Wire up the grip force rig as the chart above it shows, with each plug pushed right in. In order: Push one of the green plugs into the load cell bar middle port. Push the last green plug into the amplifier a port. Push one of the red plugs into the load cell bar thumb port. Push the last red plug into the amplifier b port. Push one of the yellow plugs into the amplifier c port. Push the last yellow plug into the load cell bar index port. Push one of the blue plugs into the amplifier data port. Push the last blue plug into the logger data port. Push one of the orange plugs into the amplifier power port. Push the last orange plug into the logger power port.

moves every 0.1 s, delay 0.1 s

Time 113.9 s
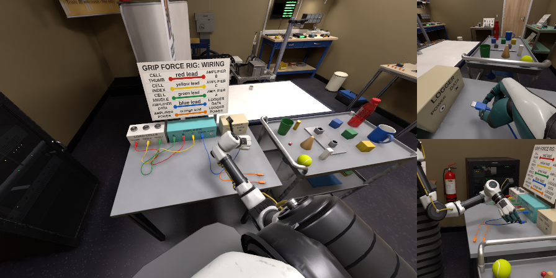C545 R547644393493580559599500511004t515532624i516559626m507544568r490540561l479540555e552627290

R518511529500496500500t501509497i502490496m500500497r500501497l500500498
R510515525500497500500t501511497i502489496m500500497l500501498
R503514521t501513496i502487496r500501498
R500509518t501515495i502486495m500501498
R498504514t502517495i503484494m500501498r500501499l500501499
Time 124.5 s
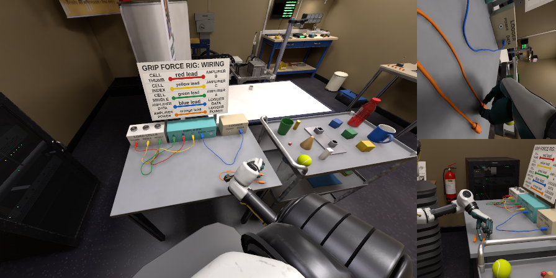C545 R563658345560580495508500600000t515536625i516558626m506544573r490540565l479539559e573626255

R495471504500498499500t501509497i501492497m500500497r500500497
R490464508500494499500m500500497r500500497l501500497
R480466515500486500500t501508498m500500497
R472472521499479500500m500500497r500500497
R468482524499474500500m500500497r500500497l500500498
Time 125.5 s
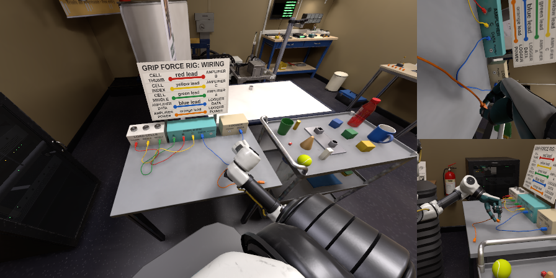C545 R542641363551580532446501584000t515537624i516559626m507544564r491541558l479540552e575624267

R471499524500471501500i503482493
R471499524500471501500r500501499
R471499524500471501500r500501499l500501499
R472500524500471501500
R472500525500471501500
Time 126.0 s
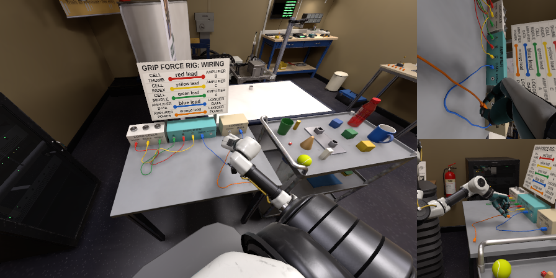C545 R527641376530580552412501548000t515537624i516558626m507545563r490542556l478542551e578620278

R473500525500471501500
R473501525500471501500
R473503525500471500500
R474506527499474500500
R474509527499477501500
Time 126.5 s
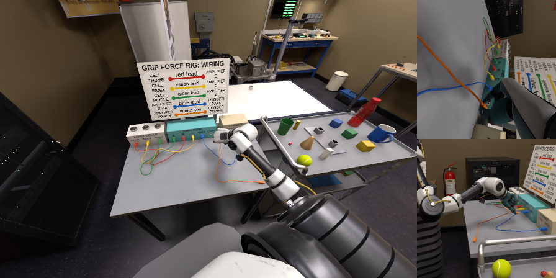C545 R513643389502580560400501502000t515537624i516558626m507545563r490542556l478542551e571618293

R478513524500483501500
R484516520500489501500
R490515518500494500500
R494510517
R496504513
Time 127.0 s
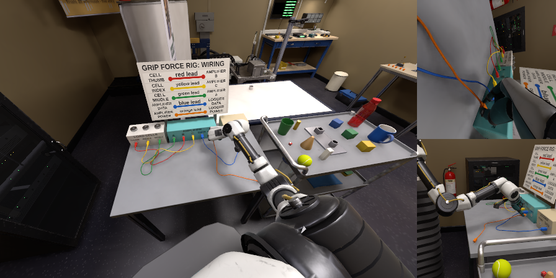C545 R506651400490580559401500483000t515537624i516558626m507545563r490542556l478542551e556618303

R497501510t502513496i502488496r500501499
Rt501508498i501492498
R499498501r500501500
hold
Rt502509497l500500501
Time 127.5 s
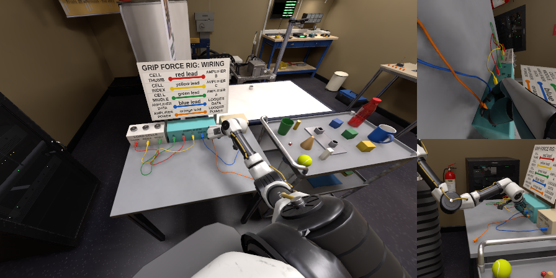C545 R505651403490581559401500484001t515536625i516559626m507545563r490543556l478542551e553617305

hold
hold
hold
R501498498
hold
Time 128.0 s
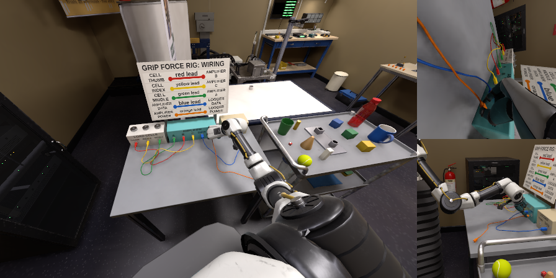C545 R505651403491580559401500484000t516537624i516559626m507545563r490543556l478542552e554617305

hold
hold
R499496500498495500500t501509497i502490496m500500501
R499495502497491500500t501510497i502489496
R500494503498492500500t501512496i502488495m499500500
R500497501t501511496i502489496m500500499l500500499
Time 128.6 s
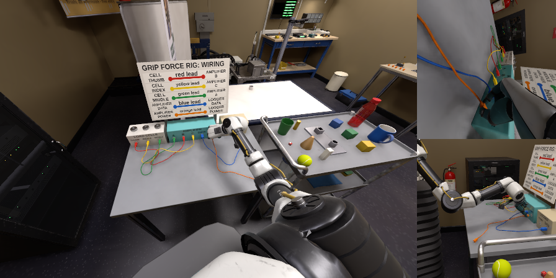C545 R505651404486582556403500476000t516536624i516558626m507545564r490543556l478542552e553614309

R499497501
R499498501
R499498502
R499498502
R499498502
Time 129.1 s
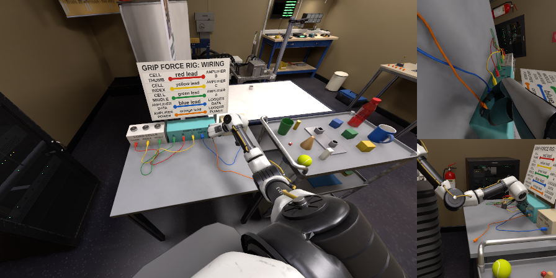C545 R505650405485582555403500475000t516536624i517558626m507545563r490543556l478542551e552614310

R499498503500499500500
R499498504t500512496i501488496
R499498504500498500500t500514495i501486495
R499498503t500516495i502484494
Rt500518494i503481493
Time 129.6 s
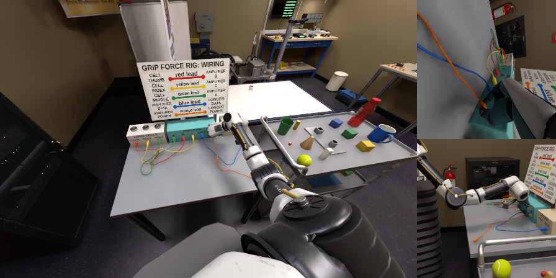C545 R505650407484582554404499473000t517537624i516558625m507545563r490543556l478542551e550612313

Rt501520493i504479492
Rt500522491i504477490
hold
hold
R498499501t500526489i501473487
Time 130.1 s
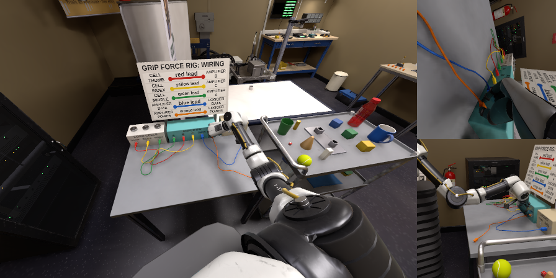C545 R505650407484582554404500473000t517537624i520558626m507545563r490543556l478542551e550612312

R499499503t502532484i503468482
R499498504t502533483i503467481
R500498506
R501498507i506467482
R501498508501500500500
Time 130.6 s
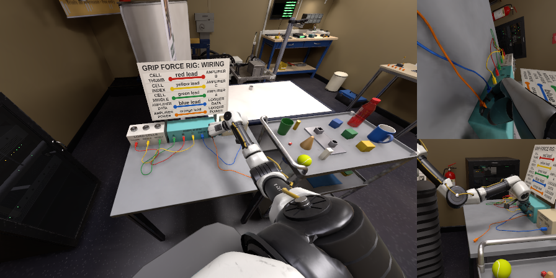C545 R505650408484583554404499472000t517538624i517558626m507545563r490543556l478542551e550611314

R500498509
R499498510
R499498511
R499499511
hold
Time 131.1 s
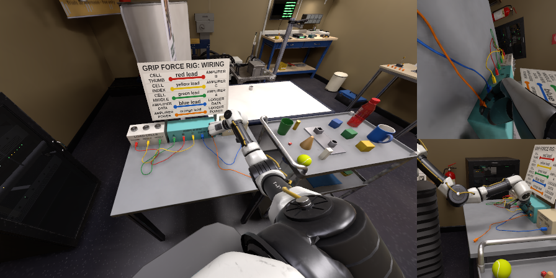C545 R505650410483583554404499472000t518539623i517559626m507545563r490543556l478542551e548610316

hold
hold
hold
R500498505501500500500
R500498502
R500498499
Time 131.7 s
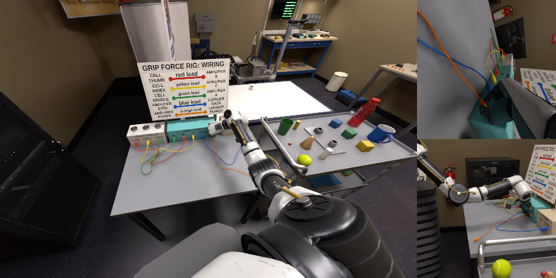C545 R505650409483583553404499471000t519540623i516559626m507545563r490543556l478542551e548610316

R500498497t501524489i505473487
R500497497t500509497i501490497
Rt501499500i501501500
Rt501497500i500503500
R500498498500500500500t501495500i500505500
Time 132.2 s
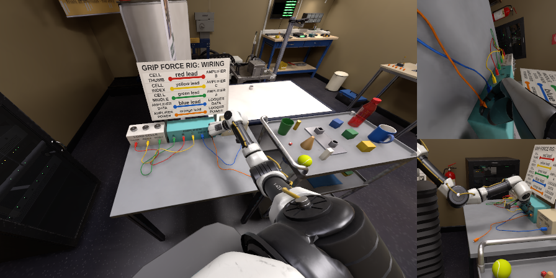C545 R505650408483582554404499472001t518537624i516562626m507545563r490543556l478542551e550611313

R500498498t499491500i500506499m500499505r500498503l501498504
Rt497492500i499504499m500499504r500499503l500499503
Ri499501500m500499508r500498507l501498506
R500497498t498497500i499500500m500500505r500500504
R500491494r500500504l500500502
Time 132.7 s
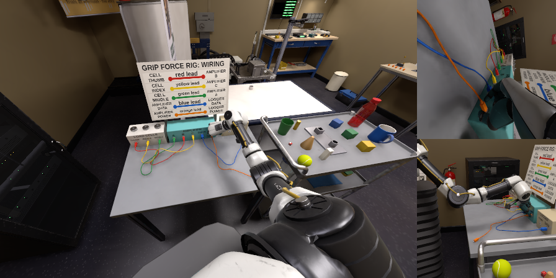C545 R505650408483583554404499472012t516528624i515567626m507543570r490541562l478539556e550611313

R503483487500501500500t499499501m500500502r500500502l500500502
R509477477500504500500m500500502r500500502
R516477469500508500500l501499503
R520483464501516500500m499500502r500500502
R521489464501524500500m499500502r500499501
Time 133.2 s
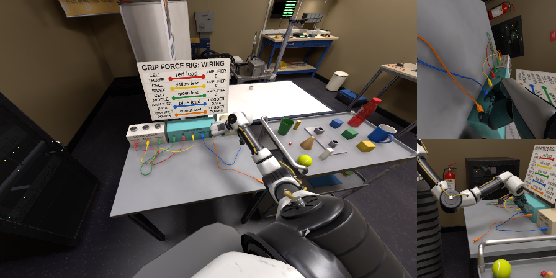C545 R511642397490582556401500483013t515527625i515567625m507543572r490541565l479539559e566613303

R519494466501529500500r500499501
R516496471502530501500
R515498475502531500500
R515499476502531500500
R516499476501531499500
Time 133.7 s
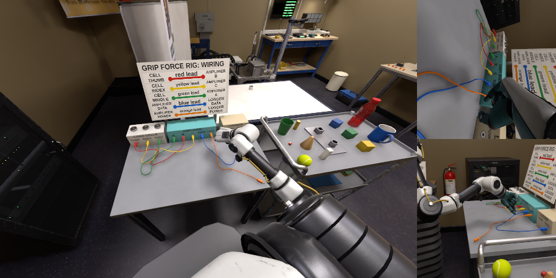C545 R521640383518581556405499533013t515527625i515567625m506543574r490540566l479539560e576619285

R517500476501531499500
R518500477501532499500
R518500477501531498500
R517499477501531498500
R517500477500531498500
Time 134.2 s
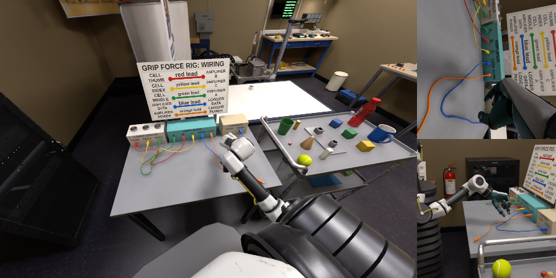C545 R531640371544580540435498576013t515527625i515567625m506543574r490540566l479539560e563629271

R517500478500531498500
R518500478500532498500
R518500478500532497500
R518501478499532497500
R518502478499531498500
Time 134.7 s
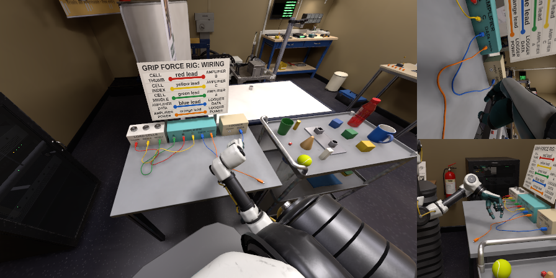C545 R541640359560579513481499598013t515527625i515567625m506543574r490540566l479539560e548634265

R519502478499531498500
R520504477499530498500
R521505476498529498500
R520507476498523498500
R518509478499517499500
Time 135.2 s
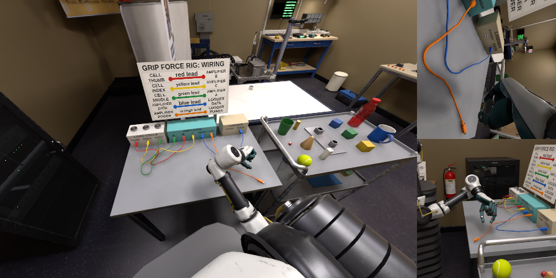C545 R551643346561577482529499596013t515527625i515567625m506543574r490540566l479539560e547634266

R515510481499510499500
R511509486
R506505491499502500500
hold
hold
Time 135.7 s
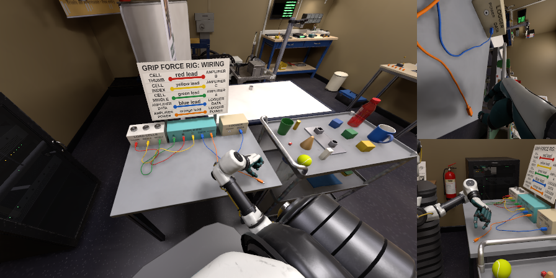C545 R556646340559577476538500592013t515527625i515567625m506543574r490540566l479539560e552634263

hold
hold
hold
R498499500
R498500501
hold
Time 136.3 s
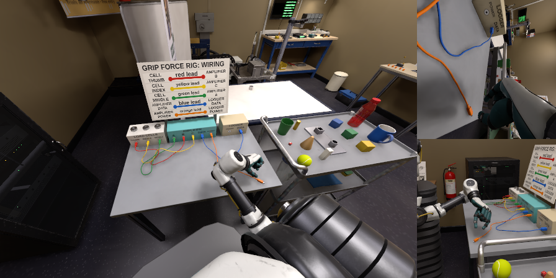C545 R556647340559577476538500592013t515527625i515567625m506543574r490540566l479539560e552634263

hold
hold
R503504497500503499500
R507510495500507499500
R511517493500512499500
R511519494500514500500
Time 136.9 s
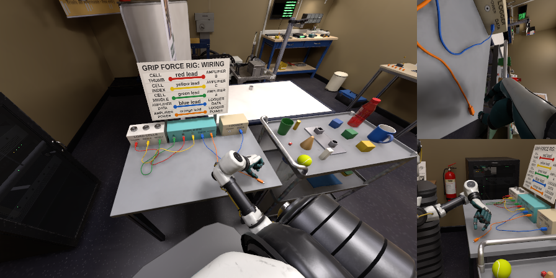C545 R558650339558577472544500590013t515527625i515567625m506543574r490540566l479539560e553633263

R508519495500512500500
R504516497500507500500
R502512498
R501508498
hold
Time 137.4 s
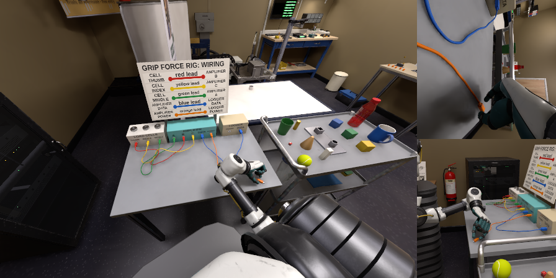C545 R561658337553577464556500583013t515527625i515567625m506543574r490540566l479539560e554633263

hold
R499499500
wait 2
Rt500506500i500495500
R499498500501500501500
Rt500506500i500495500
R499498500501500501500t500506500i500495500
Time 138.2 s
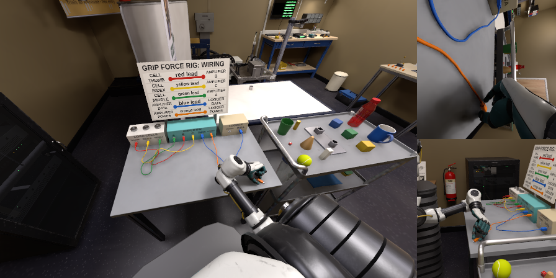C545 R561659337553577465556500583006t515532625i515563626m506543574r490540566l479539560e555633262

R499499499501500501500t500505500i501495500
R500499499501500501500t500505500i501494500
R500498499t501503499i501496499
R499496500t501509497i501491497m500500498r500500498l500501498
R499490500499497500500t502516494i502485494m501500497r500500497l501500497
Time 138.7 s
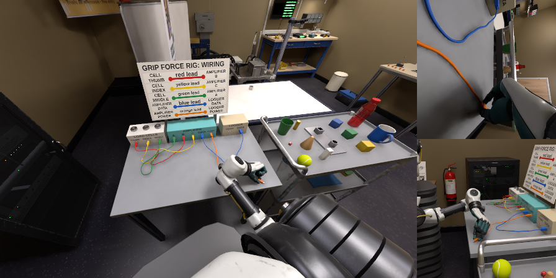C545 R561659337552578466556499583001t515536625i516559626m506543574r490540566l479539560e556633262

R498482502499494500500t502518493i503484493
R496472508500490499500t502519493i503483493m500500497r500500497l501500497
R493466516502486499500m500500497r500500497
R490466523501480500500t501517494m500500497l500500498
R487472527498475501500m500500497r500500497l500500498
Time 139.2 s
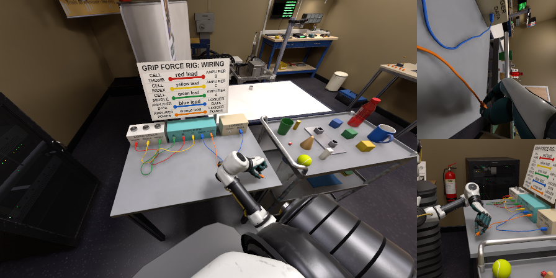C545 R560648342557578475542499591000t515537624i516559625m506544569r490540561l479539555e558632265

R485481528496472501500
R484488528495472501500t502518494m500500497r500501497l500501498
R484494527494471500500
R485497526494471499500m500500497l500501498
R485500526493471499500m500500497r499501498
